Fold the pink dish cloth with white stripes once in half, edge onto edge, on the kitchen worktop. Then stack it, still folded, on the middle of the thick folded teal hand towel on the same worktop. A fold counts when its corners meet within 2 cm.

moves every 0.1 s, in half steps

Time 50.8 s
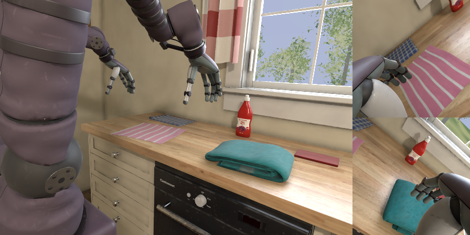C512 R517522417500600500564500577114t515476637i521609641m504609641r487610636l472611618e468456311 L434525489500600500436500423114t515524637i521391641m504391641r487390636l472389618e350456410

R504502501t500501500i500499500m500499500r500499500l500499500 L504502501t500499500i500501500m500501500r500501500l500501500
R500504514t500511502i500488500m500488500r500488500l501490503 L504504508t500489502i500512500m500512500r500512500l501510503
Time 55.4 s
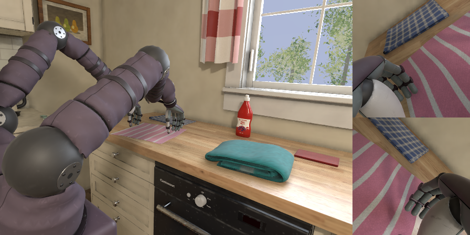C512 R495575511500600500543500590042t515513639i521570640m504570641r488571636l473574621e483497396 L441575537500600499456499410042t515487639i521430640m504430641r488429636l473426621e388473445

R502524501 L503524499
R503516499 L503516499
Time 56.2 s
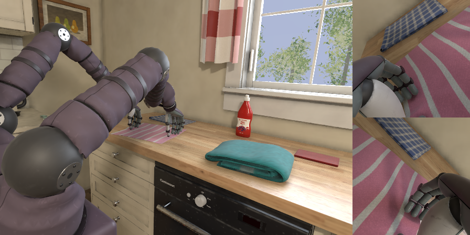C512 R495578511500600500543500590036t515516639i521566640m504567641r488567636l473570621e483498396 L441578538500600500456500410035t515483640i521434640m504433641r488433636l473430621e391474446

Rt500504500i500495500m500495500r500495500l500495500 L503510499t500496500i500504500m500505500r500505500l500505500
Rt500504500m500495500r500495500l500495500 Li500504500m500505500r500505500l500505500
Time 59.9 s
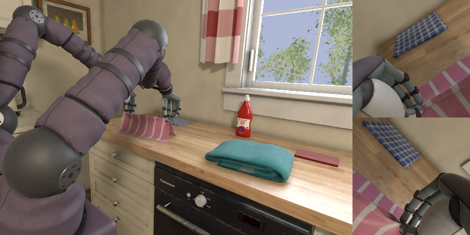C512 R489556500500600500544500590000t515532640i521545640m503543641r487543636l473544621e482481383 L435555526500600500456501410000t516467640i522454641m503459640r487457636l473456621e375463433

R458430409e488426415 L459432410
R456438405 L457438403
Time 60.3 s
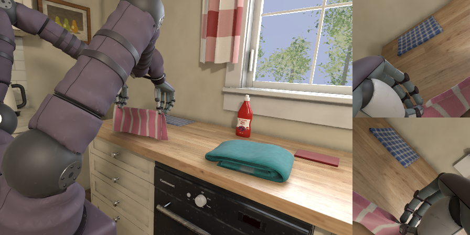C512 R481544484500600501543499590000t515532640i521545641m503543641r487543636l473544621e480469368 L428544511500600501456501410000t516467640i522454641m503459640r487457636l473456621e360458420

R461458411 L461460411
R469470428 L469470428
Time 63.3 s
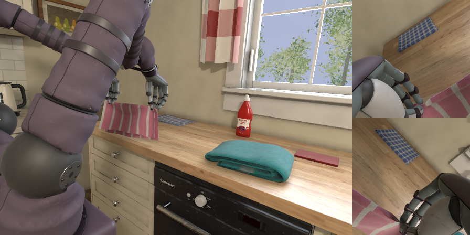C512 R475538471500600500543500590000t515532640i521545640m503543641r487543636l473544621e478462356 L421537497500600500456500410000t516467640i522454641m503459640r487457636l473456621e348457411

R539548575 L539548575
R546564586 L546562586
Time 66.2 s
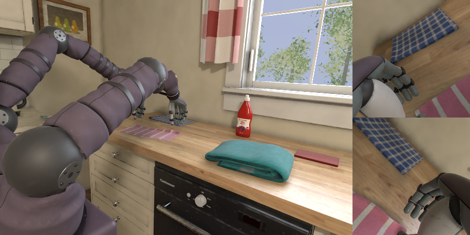C512 R498565519500600500543500590030t515520639i521565640m504565640r487565636l472568621e480504401 L445565545500600500456500410030t515481640i521436641m504436641r487435636l472432621e386476450

R497530505500498500500 L506530499500496500500
R494548508500496500500 L507548500500494500500
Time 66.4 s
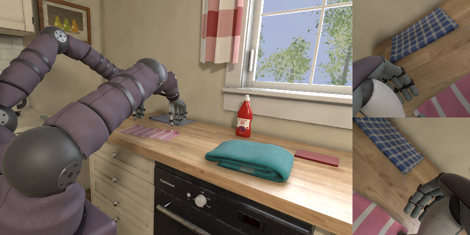C512 R498568519500600500543500590030t515520639i521565640m504565640r487565636l472568621e480504402 L445568545500600500457500410030t515481640i521436641m504436641r487435636l472432621e387476450

R494558508500494500500 L509556501500494500500
R497556508 L507554500
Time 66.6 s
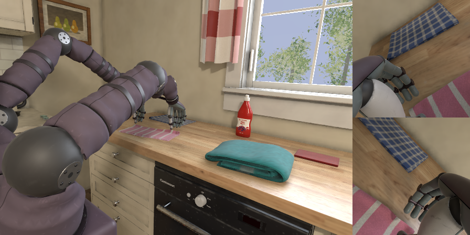C512 R497572520500600500541500591030t515520639i521565640m504565640r487565636l472568621e480506403 L445572545500600500459500409030t515481640i521436641m504436641r487435636l472432621e389478450

R499546504 L506544499
R501532503 L503534499
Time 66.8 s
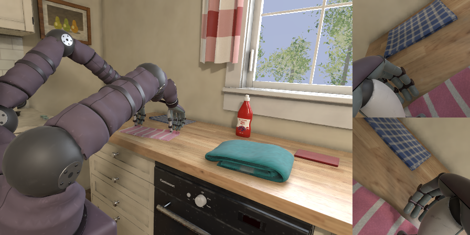C512 R497576520500600500541500591030t515520639i521565640m504565640r487565636l472568621e480508403 L445576545500600500459500409030t515481640i521436641m504436641r487435636l472432621e391479451

R502522501 L502522501
R503516499 L503516499
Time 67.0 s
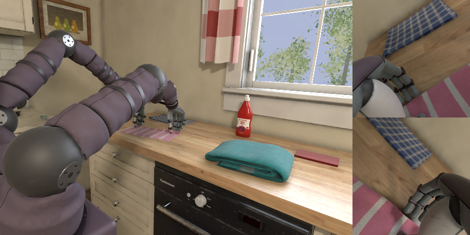C512 R496577521500600500541500591030t515520639i521565640m504565640r487565636l472568621e480508404 L445577545500600500459500409030t515481640i521436641m504436641r487435636l472432621e392479451

R503514499 L503512499
R503512499 L503510499
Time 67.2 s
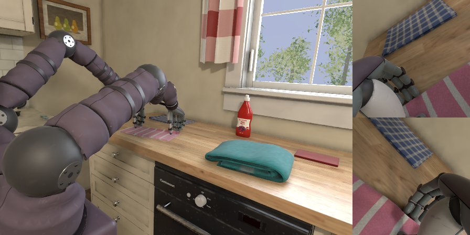C512 R496578520500600500541500591030t515520639i521565640m504565640r487565636l472568621e480508404 L445578545500600500459500409030t515481640i521436641m504436641r487435636l472432621e393479451

R503512499 L503510499
Rt500506500i500496500m500496500r500495500l500495500 L503510499t500494500i500506500m500505500r500505500l500505500
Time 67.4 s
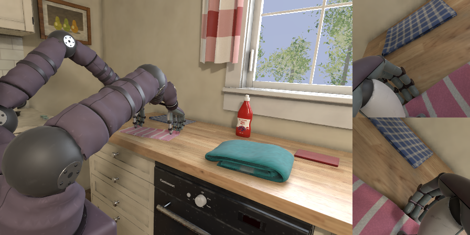C512 R496578520500600500541500591030t515520639i521565640m504565640r487565636l472568621e480509404 L445578545500600500459500409030t515481640i521436641m504436641r487435636l472432621e393480451

L503512499
Ri500496500m500496500r500494500l500495500 Lt500494500i500506500m500505500r500505500l500505500
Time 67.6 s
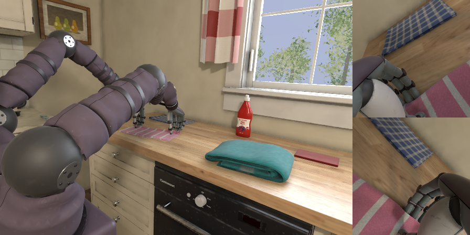C512 R496578520500600500541500591023t515524639i521561640m504561640r487560636l472563621e480509404 L445578545500600500459500409022t515477640i521441641m504440641r487440636l472437621e393480451

Rt500504500i500496500m500496500r500494500l500495500 Lt500494500i500506500m500506500r500506500l500505500
Ri500496500m500496500r500494500l500495500 Li500506500l500505500
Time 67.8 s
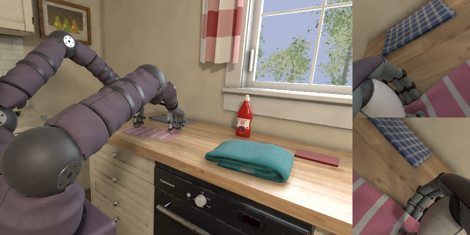C512 R496578520500600500541500591019t515525639i521559640m504559640r487556636l472560621e480509404 L445578545500600500459500409016t515475640i521445641m504444641r487443636l472440621e393480451

R504512501t500504500i500496500m500496500r500494500l500495500 L502510501t500495500i500506500m500506500r500506500l500505500
Rt500504500i500496500m500495500r500494500l500495500 Lt500495500i500506500m500506500r500506500l500505500
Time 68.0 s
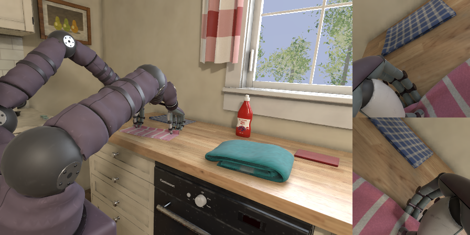C512 R496578520500600500541500591015t515526639i521556640m504556640r487553636l472557621e480509404 L445578545500600500459500409011t515473640i521448641m504447641r487447636l472443621e393480451

Rt500504500i500496500m500495500r500494500l500495500 Lt500494500i500506500m500506500r500506500l500505500
Rt500504500i500495500m500495500r500494500l500494500 Lt500494500i500507500m500506500r500506500l500506500
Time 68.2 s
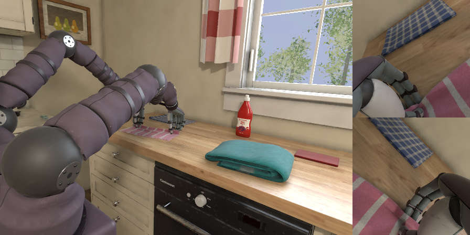C512 R496578520500600500541500591010t515528639i521554640m504553640r487549636l472554621e480509404 L445578545500600500459500409004t514471640i521452641m504451641r487451636l472446621e393480451

Rt500499500i500495500m500495500r500494500l500494500 L503508502t501494499i500507499m500506499r500506500l500506500
Ri500495500m500495500r500494500l500494500 Lt501499499i500506499m500506499r500506500l500506500
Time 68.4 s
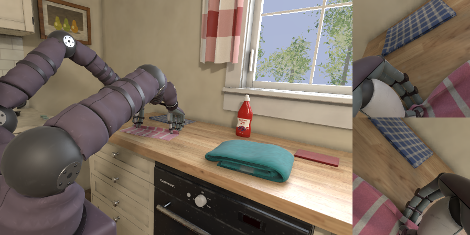C512 R496578520500600500541500591007t515528639i521551641m504550640r487545636l472550621e480509404 L445578545500600500459500409001t514470640i522454642m504454641r487454636l472450621e393480451

Ri500495500m500495500l500494500 Lt501495499i499504498m500501499l500506500
Ri500495500m500495500 Lt501488497i499506497m500502499
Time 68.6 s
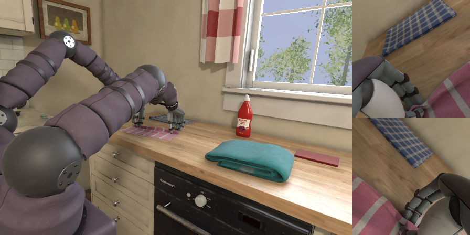C512 R496578520500600500541500591005t515528639i521548641m504547641r487542636l472546621e480509404 L445578545500600500459500409001t514471640i521455641m504455640r487457636l472454621e393480451

R503510499i500495500m500495500 Lt502482495i498509495m501503498
Ri500494500m500495500 Lt502481495i498510495
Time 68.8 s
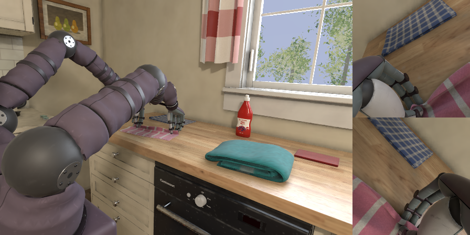C512 R497578521500600500541500591003t515527639i522546641m504544641r487542636l472545621e480509404 L446578545500600500459500409000t514468639i521455641m504455640r487457636l472455621e393480451

Rt500506499i499497498m500499499
R503512499t501513498i498494497m500498498
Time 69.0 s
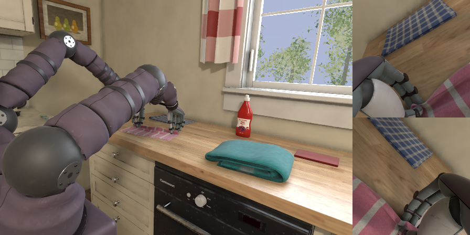C512 R496578520500600500541500591002t515527639i521544641m504543640r487542636l472545621e480509404 L446578545500600500459500409000t514468640i521454642m504454641r487457636l472455621e393480451

Rt502519495i498492495m500497497 L500510500
hold
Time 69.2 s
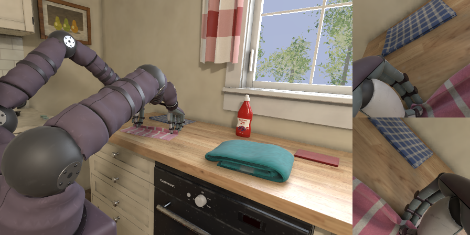C512 R496578521500600500541500591000t515530639i521545640m504543640r487542636l472545621e480509404 L446578545501600500459500409000t514468640i521454642m504454641r487457636l472455621e393480451

Ri499491496
hold
Rt501515496
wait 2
R499480490m501496499 L497478491
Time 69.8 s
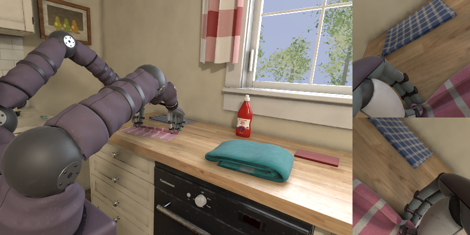C512 R496578520500600500541500591000t515531639i521545641m504543640r487542636l472545621e480509404 L446578545501600500459500409000t514468640i521454642m504454641r487457636l472455621e393480451

R497446479 L495444479
R497406462t501515496 L494406462i499512495
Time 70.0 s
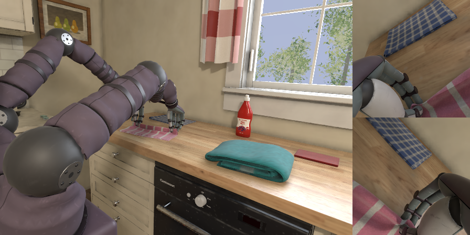C512 R496574519500600500541500591000t515531639i521545641m504543640r487542636l472545621e480506402 L445573543500600500459500409000t514467640i521454642m504454641r487457636l472455621e391478450

R499382448i498490496 L497384447
R505378436m500495498 L505380436m500505498
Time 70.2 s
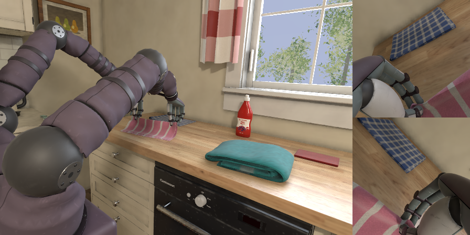C512 R496563514500600500541499591000t515531639i521545641m504543640r487542636l472545621e481498398 L444563539501600500459501409000t515467640i523454642m504454641r487457636l472455621e387473445

R511384426 L514384425t502483495
R524396415t501516495e521414415 L524394415m500506497
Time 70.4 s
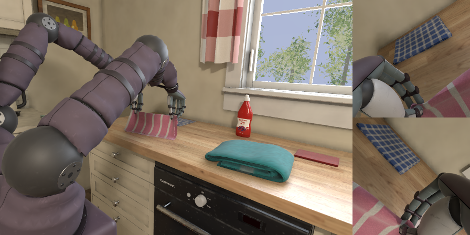C512 R496554508501600500541499591000t515531639i521545641m504542641r487542636l472545621e482490392 L445553533501600500459501409000t515467640i523454642m504454641r487457636l472455621e383468440

R533404404i499489495 L534404407
R543416396500502500500 L544416399502502501500
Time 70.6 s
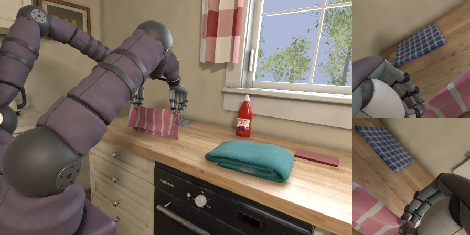C512 R499545500500600501541499591000t515531639i521544641m504542641r487542636l472545621e485483384 L448545525501600500459501409000t515467640i523454642m504455641r487457636l472455621e380464435

R549426391 L552428395i496512494
R557440387503504499500 L557438391503504499500
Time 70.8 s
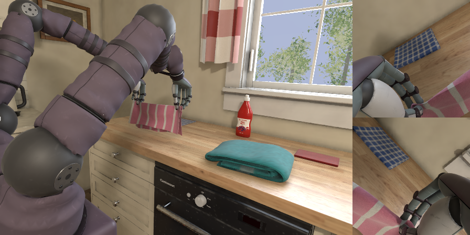C512 R503539491501600501542499591000t515531639i522544641m504542641r487542636l472545621e487477375 L452539516501600502459502409000t515467640i522454642m504455641r487457636l472455621e378461430

R561448384t501517495 L562448390
R568458382503504499500 L568456389501504498500
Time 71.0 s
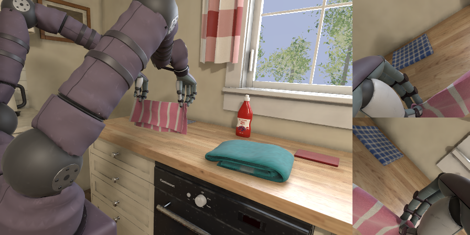C512 R508535481501600502543497590000t515531639i522544641m504542641r487542636l472545621e488471366 L457534507501600502458503409000t514467640i521454642m504455641r487457636l472455621e375459426

R570464381503504499500 L573464388503504499500
R573472381503504499500 L576470387503506499500
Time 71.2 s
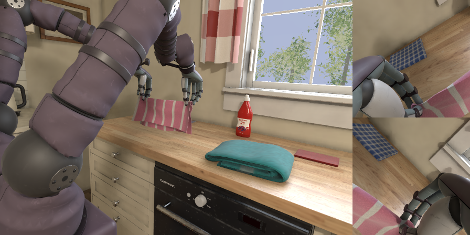C512 R513531471502600504544496590000t515531640i522544641m504542641r487542636l472545621e488467356 L463531497502600503457504410000t514467640i521454642m504455641r487457636l472455621e375458423

R573476381503504499500 L579476387504506498500
R576482380503506499500m500495497 L580482388504506498500
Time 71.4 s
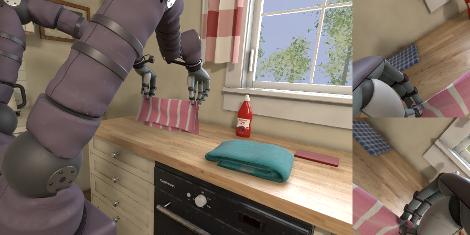C512 R519529461502600505545495589000t515531640i522544641m504542641r487542636l472545621e488464347 L469529488502600504455505411000t514467640i521454642m504455641r487457636l472455621e375457421

R578484381502506497500 L580486388504506498500
R580490381502506497500 L582490389504506498500
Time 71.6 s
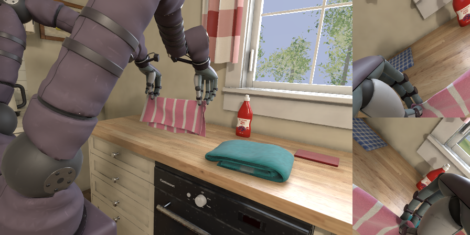C512 R525528451503600506546493588000t515531640i522544641m503542640r487542636l472545621e486462339 L476528479503600506454506412000t514467640i521454642m504455641r487457636l472455621e377456419

R582492382504506498500m501495498 L585492388504506498500
R584496383 L586494389
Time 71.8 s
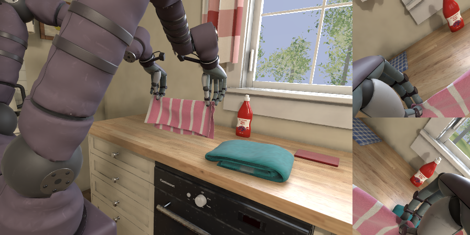C512 R532527442504600507548492587000t516531640i522544641m504542641r487542636l472545621e484460332 L482527469504600507452508412000t514467640i521454642m504455641r487457636l472455621e379456418

R585498384503504499500 L588496391504504498500
R585500384503504499500 L588500391504504498500
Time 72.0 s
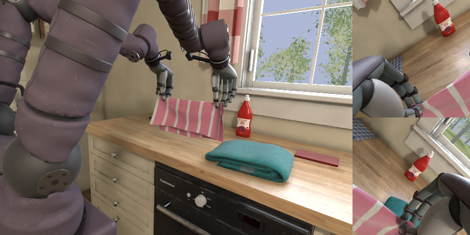C512 R539527432504600508549491587000t516531640i522544641m504542641r487542636l472545621e482459326 L490526460505600508452509413000t514467640i521454642m504455641r487457636l472455621e384456416

R587502385504506498500 L590504392504506498500
R587504385 L591506390
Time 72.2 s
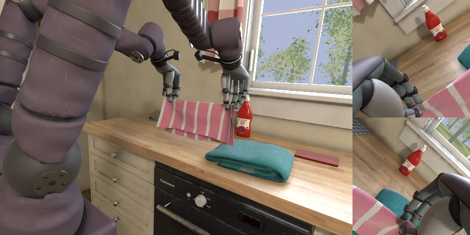C512 R546527422505599509550489586000t516531640i522544641m504542641r487542636l472545621e480458322 L497526451505599509450510414000t514467640i521454642m504455641r487457636l472455621e388456414

R589506386501504498500 L593506391503504499500
R592510388 L593510391
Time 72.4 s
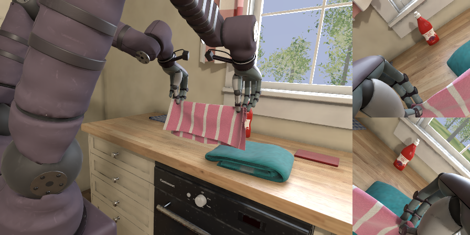C512 R553527413506599510551489585000t516531640i522544641m504542641r487542636l472545621e479458319 L504527442505599509449511414000t514467640i521454642m504455641r487457636l472455621e395457412

R594512389501502498500 L593512394503504499500
R594514392 L595514395
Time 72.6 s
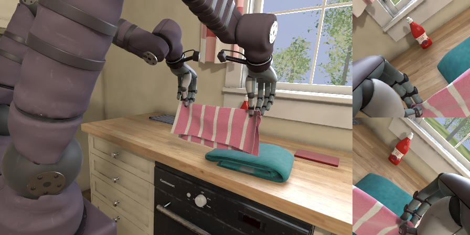C512 R560528404506599510551488585000t516531640i522544641m504542641r487542636l472545621e479458318 L512527433506599510449512415000t514467640i521454642m504455641r487457636l472455621e402459409

R593516398 L594516399
R586518416 L586518416e568528471
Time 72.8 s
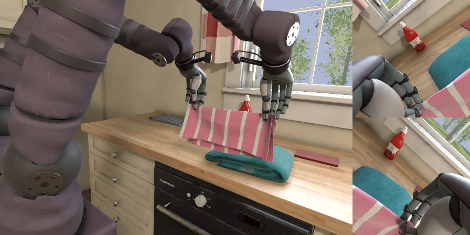C512 R568529395506599510551488585000t516531640i522544641m504542641r487542636l472545621e480459317 L519528425506599510448512415000t514467640i521454642m504455641r487457636l472455621e409461406

R573520438 L571520437
R548514465 L547516466
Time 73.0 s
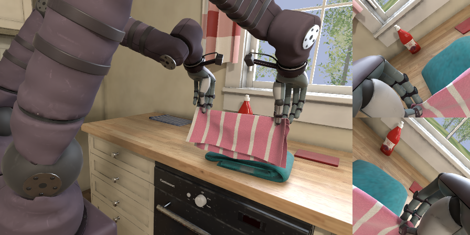C512 R573530390506599510551488585000t516531640i522544641m504542641r487542636l472545621e483460318 L525530420506599510448512415000t514467640i521454642m504455641r487457636l472455621e415464404

hold
L509504497
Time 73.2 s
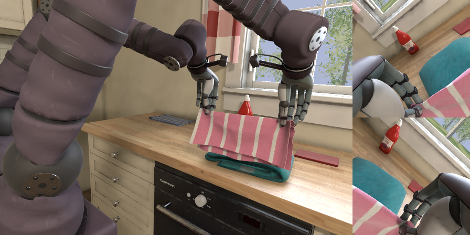C512 R575530389506599510551488585000t516531640i522544641m504542641r487542636l472545621e484461318 L526530419506599510448512415000t514467640i521454642m504455641r487457636l472455621e418466403

hold
hold
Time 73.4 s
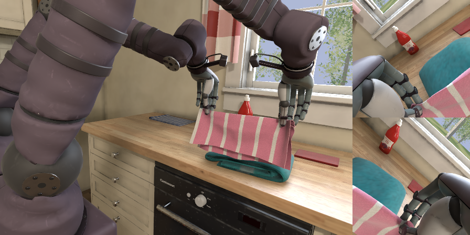C512 R575530389506599510551488585000t516531640i522544641m504542641r487542636l472545621e484461318 L526530419506599510448512415000t514467640i521454642m504455641r487457636l472455621e418466403

hold
hold
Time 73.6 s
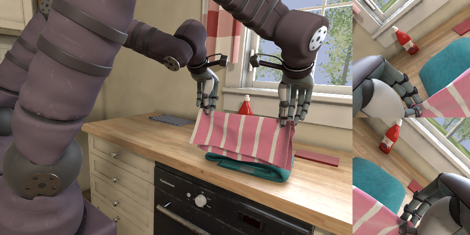C512 R575530389506599510551488585000t516531640i522544641m504542641r487542636l472545621e484461318 L526530419506599510448512415000t514467640i521454642m504455641r487457636l472455621e418466403

hold
hold
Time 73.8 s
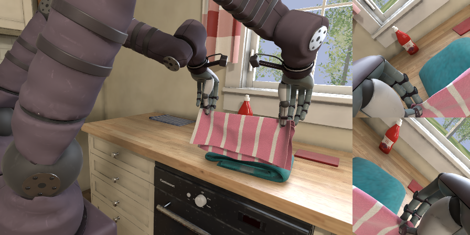C512 R575530389506599510551488585000t516531640i522544641m504542641r487542636l472545621e484461318 L526530419506599510448512415000t514467640i521454642m504455641r487457636l472455621e418466403

hold
hold
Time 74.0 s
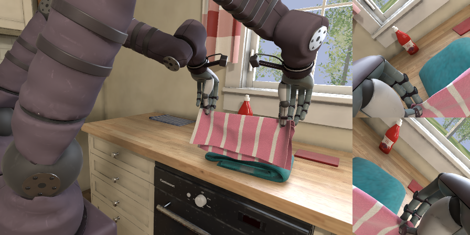C512 R575530389506599510551488585000t516531640i522544641m504542641r487542636l472545621e484461318 L526530419506599510448512415000t514467640i521454642m504455641r487457636l472455621e418466403

hold
hold
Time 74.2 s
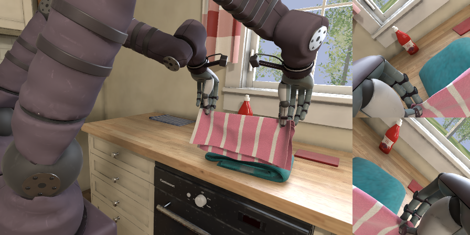C512 R575530389506599510551488585000t516531640i522544641m504542641r487542636l472545621e484461318 L526530419506599510448512415000t514467640i521454642m504455641r487457636l472455621e418466403

hold
hold
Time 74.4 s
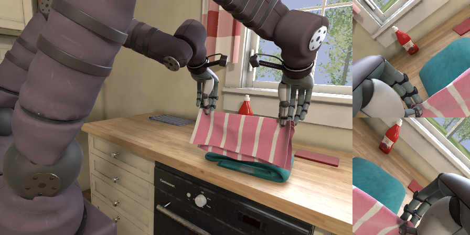C512 R575530389506599510551488585000t516531640i522544641m504542641r487542636l472545621e484461318 L526530419506599510448512415000t514467640i521454642m504455641r487457636l472455621e418466403

hold
hold
R519518522 L519516522
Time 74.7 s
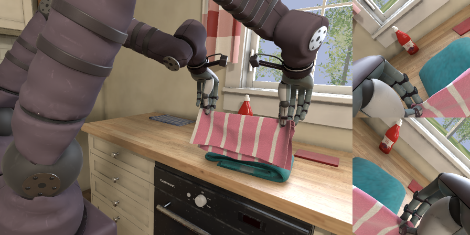C512 R575530389506599510551488585000t516531640i522544641m504542641r487542636l472545621e484461318 L526530419506599510448512415000t514467640i521454642m504455641r487457636l472455621e418466403

R532534546503500499500 L532532546501500498500
R547556570506500499500 L548554571505500496500
